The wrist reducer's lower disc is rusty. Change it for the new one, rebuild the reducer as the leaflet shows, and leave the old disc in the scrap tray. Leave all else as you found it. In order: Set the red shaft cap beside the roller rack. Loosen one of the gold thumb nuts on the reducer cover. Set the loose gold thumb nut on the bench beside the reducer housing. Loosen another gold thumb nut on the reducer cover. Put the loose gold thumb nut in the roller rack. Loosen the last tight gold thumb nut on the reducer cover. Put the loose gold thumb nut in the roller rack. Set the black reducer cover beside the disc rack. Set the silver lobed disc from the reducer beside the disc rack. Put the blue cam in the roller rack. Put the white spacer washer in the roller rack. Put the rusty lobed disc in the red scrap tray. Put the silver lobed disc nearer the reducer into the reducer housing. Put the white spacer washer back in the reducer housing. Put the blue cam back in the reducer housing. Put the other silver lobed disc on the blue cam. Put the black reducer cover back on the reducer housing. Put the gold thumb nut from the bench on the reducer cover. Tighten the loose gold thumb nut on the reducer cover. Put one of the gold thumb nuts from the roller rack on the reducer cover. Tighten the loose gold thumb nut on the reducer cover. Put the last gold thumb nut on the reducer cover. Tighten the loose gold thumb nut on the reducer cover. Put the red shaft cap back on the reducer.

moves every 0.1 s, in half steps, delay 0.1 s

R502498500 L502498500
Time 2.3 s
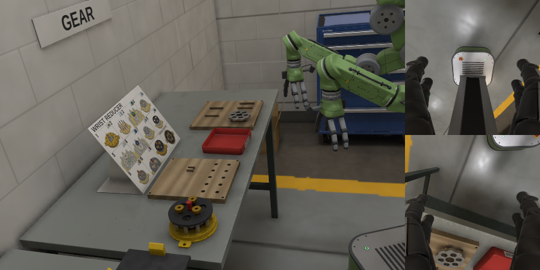C526 R578670654500600500514500401126t518426647i518574647m482574647r482426647e644635627 L589670557500600500485500599126t518574647i518426647m482426647r482574647e656635530

R502494500 L502494500
R502480500e500482500 L502480500e500482500
R503462497e500466500 L504464499e500466500
R503450497e500458500 L503452497e500454500
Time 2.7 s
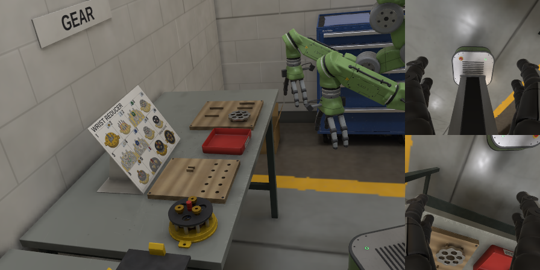C526 R578667654500600500514500401126t518426647i518574647m482574647r482426647e644633627 L589667558500600500485500599126t518574647i518426647m482426647r482574647e655633530

R502452500e500456500 L503452497e500454500
R502454500e498458500 L502456500e500456500
R502464500e500462500 L500464500e500464500
R502480500e501476498 L501480498e501478498
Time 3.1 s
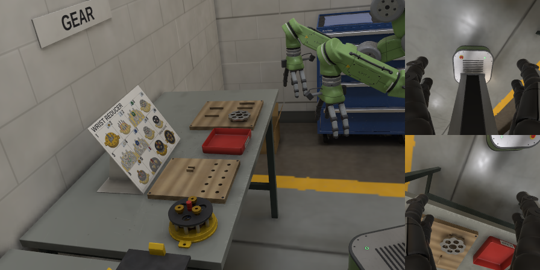C526 R578656654500600500514500401126t518426647i518574647m482574647r482426647e644621627 L589656557500600500485500599126t518574647i518426647m482426647r482574647e655621530

Re500492500
L502498500
hold
hold
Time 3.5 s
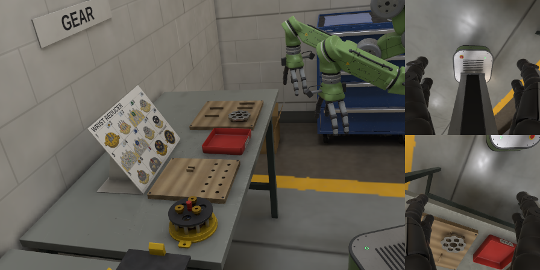C526 R578655654500600500514500401126t518426647i518574647m482574647r482426647e644620626 L589655557500600500485500599126t518574647i518426647m482426647r482574647e656620530

L499498494500496500500t500499500i500501500m500501500r500499500
L476498471500480500500t500494500i500506500m500506500r500494500
R501498498 L451500444500464502500t500488500i500512500m500512500r500488500
L436498423500450502500t500489500i500512500m500512500r500488500
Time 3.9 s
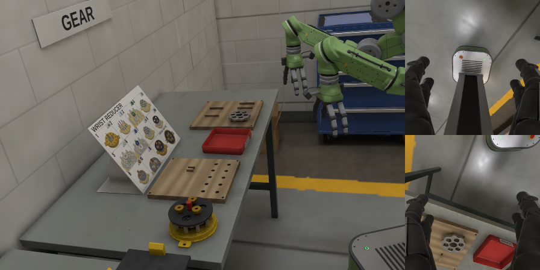C526 R578655654500600500514500401126t518426647i518574647m482574647r482426647e644620627 L583655551500600500471500596120t518568647i518432647m482432647r482568647e652620530

L434498409500440500500t500491500i500511500m500511500r500489500
L456498396500438500500t500494500i500511500m500511500r500489500
L484498385499440502500t500495500i500511500m500511500r500489500
L504498382499440502500t500495500i500511500m500511500r500489500
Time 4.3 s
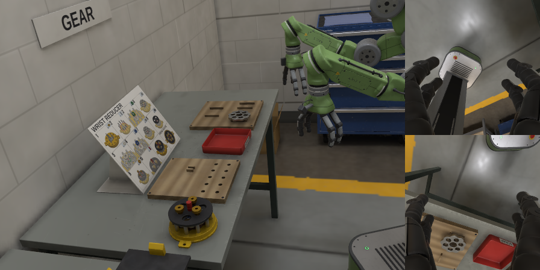C526 R577655654500600500514500401126t518426647i518574647m482574647r482426647e644620626 L573655529500600501432500573095t518557647i518446647m482446647r482554647e645620525

L515498379499440502500t500493500i500511500m500511500r500489500
L518498380498442500500t500492500i500511500m500511500r500489500
L516498381498444499500t500491500i500512500m500512500r500488500
L514498381498442500500t500491500i500512500m500512500r500488500
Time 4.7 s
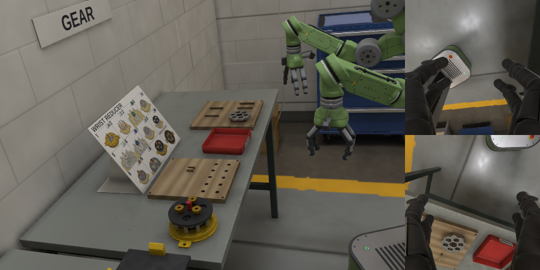C526 R578655654500600500514500401126t518426647i518574647m482574647r482426647e644620626 L576655503500600501407500536073t518548647i518459647m482459647r482541647e646620518

L516500381498442500500t500491500i500512500m500512500r500488500e493494465
L518500380498442500500t500492500i500512500m500512500r500488500e490488461
L522498381498442500500t500490500i500513500m500513500r500488500e490488459
L533498383498440500500t500488500i500512500m500512500r500488500e494492458
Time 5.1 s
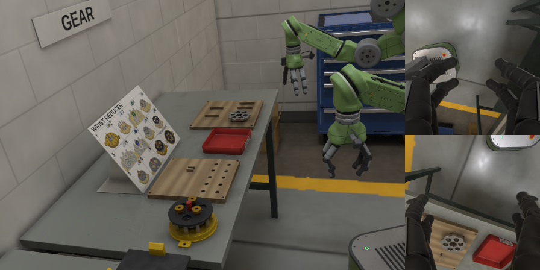C526 R578655654500600500514500401126t518426647i518574647m482574647r482426647e644620626 L578655480500600501400500498052t518539647i518471647m482471647r482529647e644619511

L542498389498438499500t500488500i500506500m500506500r500494500e501490461
L554500394498436499500t500487500i500505500m500505500r500495500e509494463
L566500399498436500500t500496499i500503499m500503499r500497499e516498465
L573500406498436500500t500490497i500517494m500517494r500482494e521498468
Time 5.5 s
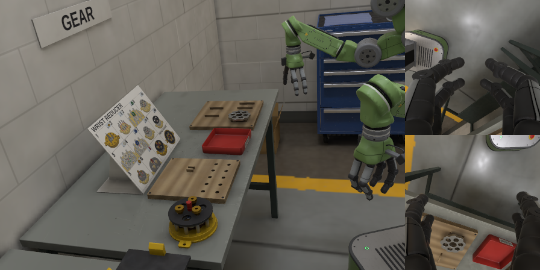C526 R578655653500600500514500401126t518426647i518574647m482574647r482426647e644620626 L588655455500600501412500452028t518524647i518481647m482481647r482520647e644617502

L578498409498436499500t500497500i500501500m500501500r500499500
L578498409498438499500t500496501
L578500409498438500500t500499500i500498501m500498501r500502501
L579500410498436500500t500498500i500496501m500496501r500504501
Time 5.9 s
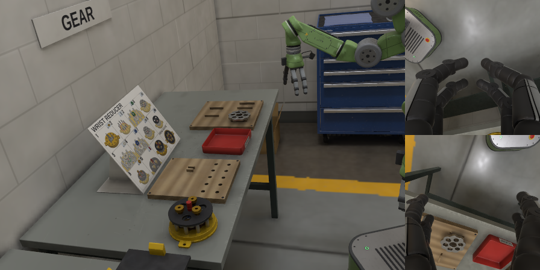C526 R578655653500600500514500401126t518426647i518574647m482574647r482426647e644620626 L607656432499600501450500413019t518519647i518484646m482484646r482516646e649617491

L577500411500438498500t500499500
L571498419500444498500
L560498434498452499500
L535498465498472499500
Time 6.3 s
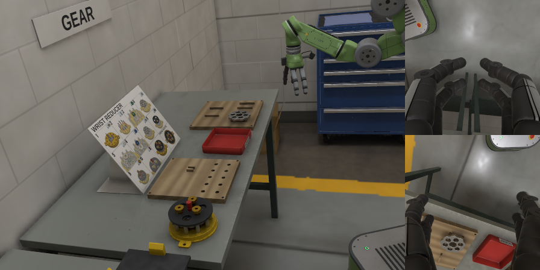C526 R578655653500600500514500401126t518426647i518574647m482574647r482426647e644620626 L621656415500600501487501401020t518518646i518482647m482482647r482518647e652617482

L512498491498492500500
hold
hold
hold
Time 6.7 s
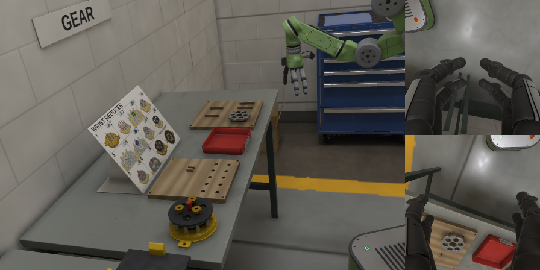C526 R578655653500600500514500401126t518426647i518574647m482574647r482426647e644620626 L623656412500600500495500400020t518518647i518482647m482482647r482518647e653617479

L500498502
hold
L501496504
hold
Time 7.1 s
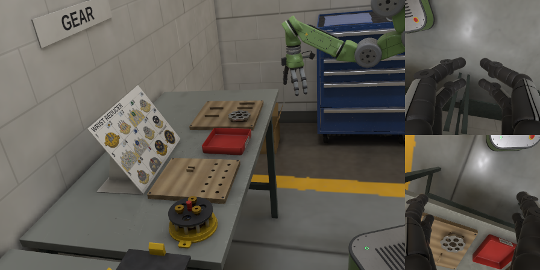C526 R578655653500600500514500401126t518426647i518574647m482574647r482426647e644620626 L623656412500600500495500400020t518518647i518482647m482482647r482518647e653617479

hold
L502498501
hold
B502501497
B507502489
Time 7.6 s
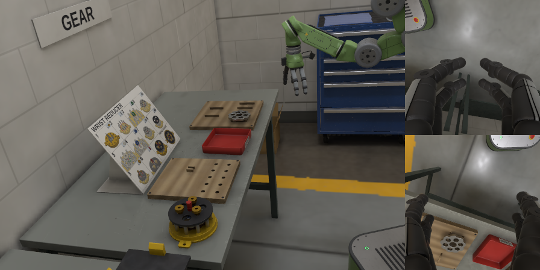C526 R578655653500600500514500401126t518426647i518574647m482574647r482426647e644620626 L623656412500600500495500400020t518518647i518482647m482482647r482518647e653617479

B515504477
B523506465
B530508454
B536509445
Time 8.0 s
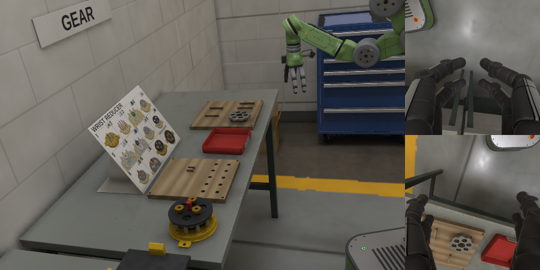C526 R578655660500600500504500400126t518426647i518574647m482574647r482426647e641620627 L598655416499600500484500401020t518518647i518482647m482482647r482518647e634617479

B541510437
B545510431
B548511427
B549511424
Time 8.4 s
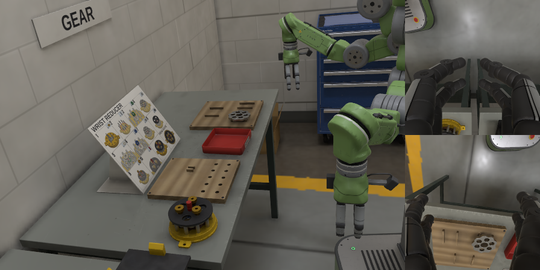C526 R578655672500600500486500401126t518426647i518574647m482574647r482426647e635620627 L554656428500600501467500406020t518518647i518482647m482482647r482518647e606617483

B549511424
B548511426
B546510430
B542509436
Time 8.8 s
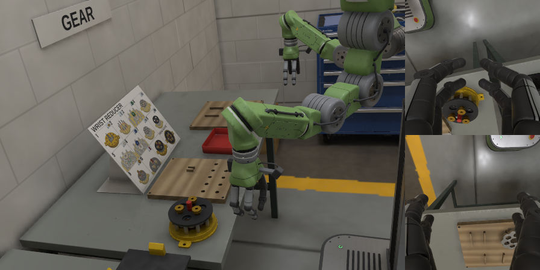C526 R582655688500600500461500408126t518426647i518574647m482574647r482426647e626620631 L497656459500600500444500417020t518518647i518482647m482482647r482518647e558617501

B536509444
B530508453
B524506463
B517504474
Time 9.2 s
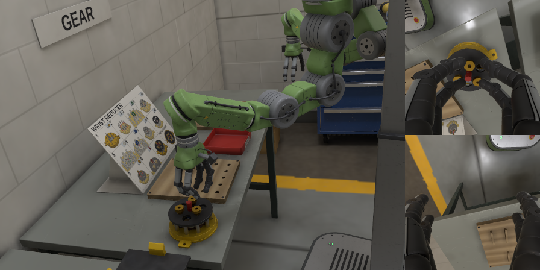C526 R587655698500600500448500415126t518426647i518574647m482574647r482426647e622620634 L469656483500600500432500426020t518518647i518482647m482482647r482518647e535617516

B508503486
hold
hold
hold
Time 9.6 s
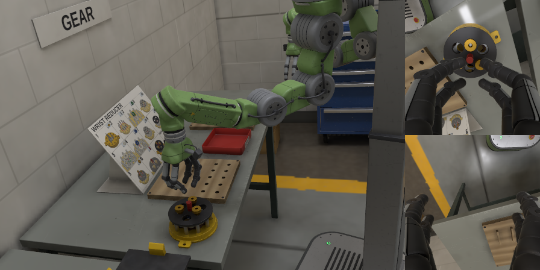C526 R589655698500600500446500416126t518426647i518574647m482574647r482426647e621620634 L465656487500600500430500428020t518518647i518482647m482482647r482518647e531617518

hold
hold
E502500
E515499
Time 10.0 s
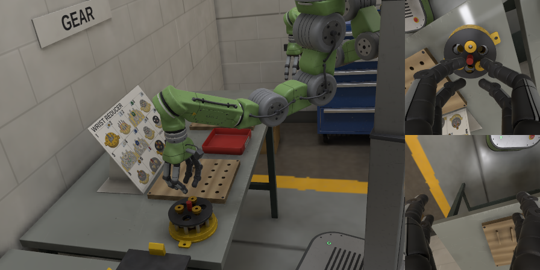C526 R588655699500600500446500416126t518426647i518574647m482574647r482426647e621620635 L465656487500600500430500428020t518518647i518482647m482482647r482518647e531617518

E541497
E573495
E604494
L503498500 E628492
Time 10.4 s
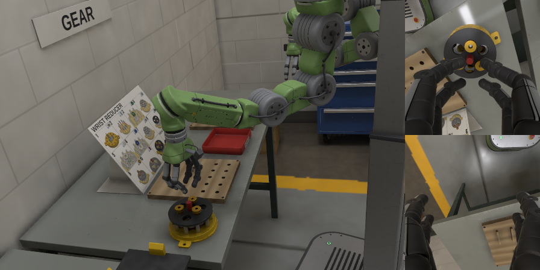C526 R589655699500600500446500416126t518426647i518574647m482574647r482426647e621620635 L465656487500600500430500428020t518518647i518482647m482482647r482518647e531617518

E643491
E647491
E640491
E622493
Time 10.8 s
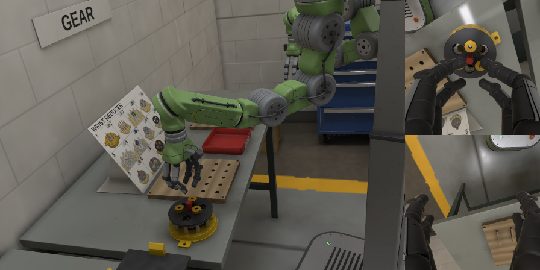C526 R588655699500600500446500416126t518426647i518574647m482574647r482426647e621620635 L465656487500600500430500428020t518518647i518482647m482482647r482518647e531617518

E594494
E560496
hold
hold
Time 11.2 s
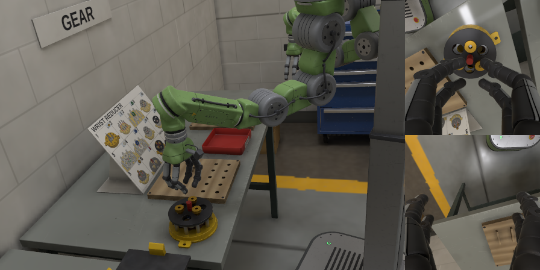C526 R588655699500600500446500416126t518426647i518574647m482574647r482426647e621620635 L465656487500600500430500428020t518518647i518482647m482482647r482518647e531617518

hold
hold
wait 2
L497510510500502500500
L492524521e497510510
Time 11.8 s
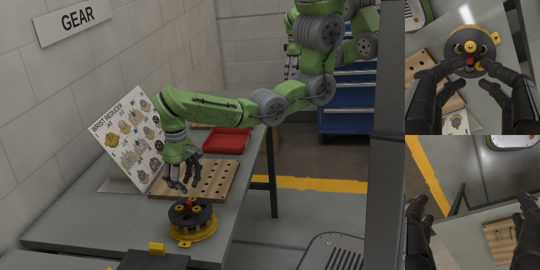C526 R588655699500600500446500416126t518426647i518574647m482574647r482426647e621620635 L465656487500600500430500428020t518518647i518482647m482482647r482518647e531618518

L488538526500504500500e501514513
L489546524500504500500
L494532515
L499508504499502502500
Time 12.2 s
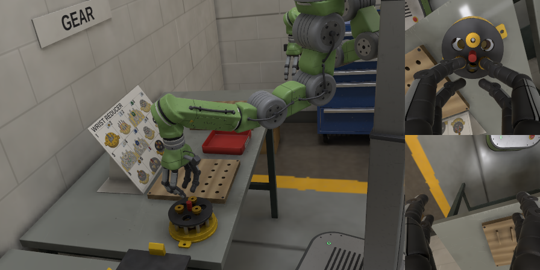C526 R588655699500600500446500416126t518426647i518574647m482574647r482426647e621620635 L462665492501600501429501430020t518518647i518482647m482482647r482518647e530621521

hold
hold
hold
hold
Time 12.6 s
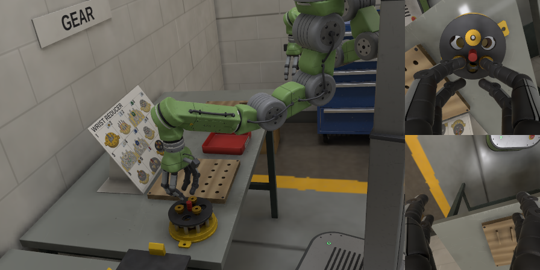C526 R588655699500600500446500416126t518426647i518574647m482574647r482426647e621620635 L462665492500600500428500431020t518518647i518482647m482482647r482518647e531621521

L502512501
L502526501
L504530501
L504528501
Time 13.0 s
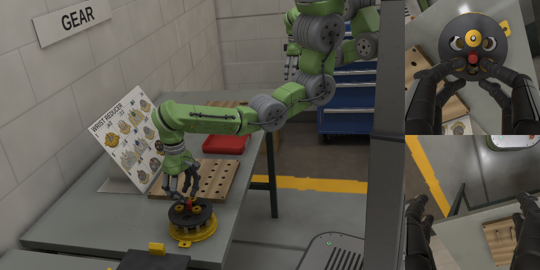C526 R588655699500600500446500416126t518426647i518574647m482574647r482426647e621620635 L462669492500600500428500431020t518518647i518482647m482482647r482518647e531624521

L504522501
L502512501
L504512501500498500500
hold
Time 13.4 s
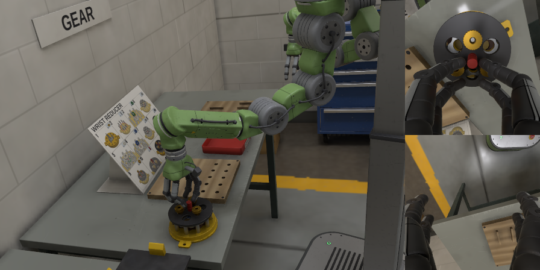C526 R589655699500600500446500416126t518426647i518574647m482574647r482426647e621620635 L462672492499600500428499430019t518517646i518482647m482482647r482518647e531625521

Lt500502501
hold
L504510501t500500501i500503500m500503500r500497500
L504504501t500498501i500505500m500505500r500495500
L504498501503500497500m500505500r500495500
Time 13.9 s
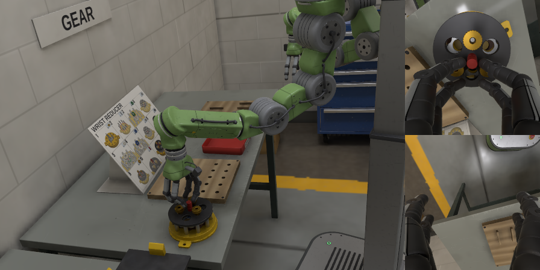C526 R589655699500600500446500416126t518426647i518574647m482574647r482426647e621620635 L462672492499600499429499430017t518516646i518483647m482483647r482517647e532626521

L504498501t500496501i500505500m500505500r500495500
Lt500495500i500500499m500505500r500495500
L504500501t500499500m500505500r500495500
L504502501m500505500r500495500
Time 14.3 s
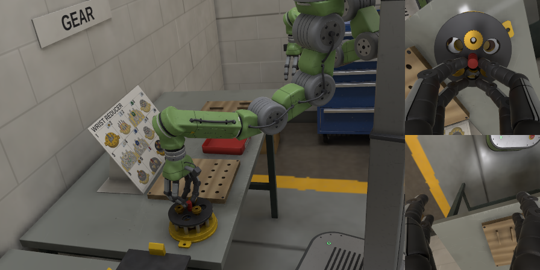C526 R588655699500600500446500416126t518426647i518574647m482574647r482426647e621620635 L462672492501600500429500430013t518514647i518485647m482488647r482512647e531625521

L504502501m500505500r500495500
Lt500498499i500501500m500502499r500498499
Lt500483493i500521491m500520489r500480489
Lt500470483i500539476m500537472r500463472
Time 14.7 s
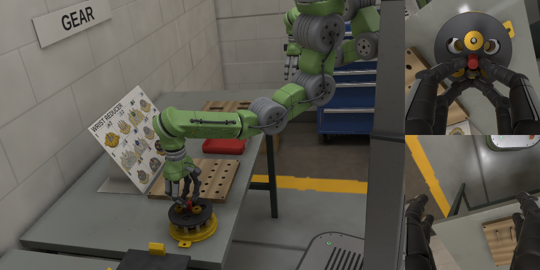C526 R588655699500600500446500416126t518426647i518574647m482574647r482426647e621620635 L462672492501600500429501430014t518515647i518485646m482493647r482507647e531625521

Lt500462474i500547463m500545459r500455459
Lm500544460
Lt501464475m500543461r500457461
Lm500543462r500457462
Lt501465476
L504492501
L504488501
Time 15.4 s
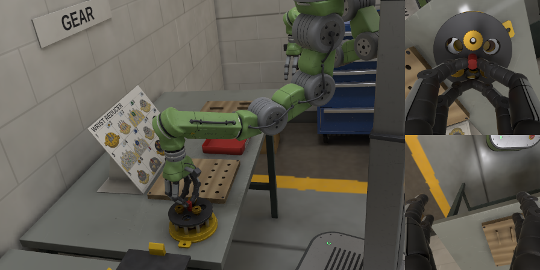C526 R588655699500600500446500416126t518426647i518574647m482574647r482426647e621620635 L462673492501600500428501430009t519512646i518487645m482496644r482504644e531625521

L504482501499500502500
L504474501
L504478501t499470482i500542471m500539470r500461470
L502480501t499475487i500535479m500532478r500468478
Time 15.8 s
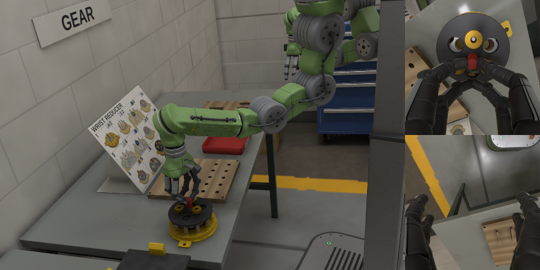C526 R589655699500600500446500416126t518426647i518574647m482574647r482426647e621620635 L462669492500600500428500430009t519512645i518487645m482496644r482505644e531624521

L500480500t499481491i500527486m500525485r500475485
L501478498t500483492i500524488m500522488r500478488
hold
L502494501
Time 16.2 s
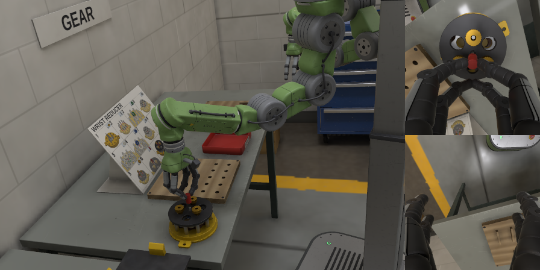C526 R588655699500600500446500416126t518426647i518574647m482574647r482426647e621620635 L462665492500600500428500430010t518513646i518487646m482495645r482505645e531622521

hold
hold
L499498527500502500500t500484493i500522490m500520489r500480489
L493496554500506500500t500486494i501519492m500517491r500483491
